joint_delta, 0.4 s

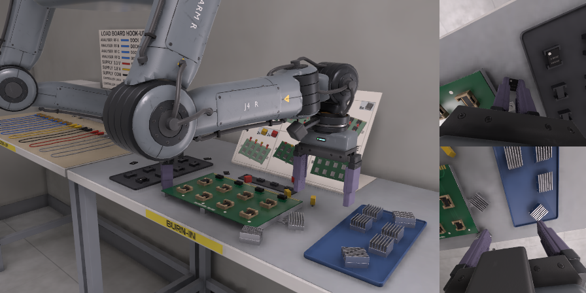R joints -31 -3 8 130 13 -99 -21, 247 -304 123, 0 0 -100, 0 -100 0, 94. L joints -26 9 -16 110 -9 -83 -5, 252 171 12, 0 0 -100, 54 84 0, 17. Torso joints 630. Base. Camera -408 -631 403, 71 65 -26, 68 -74 1

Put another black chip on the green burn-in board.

L496497504517498486498496
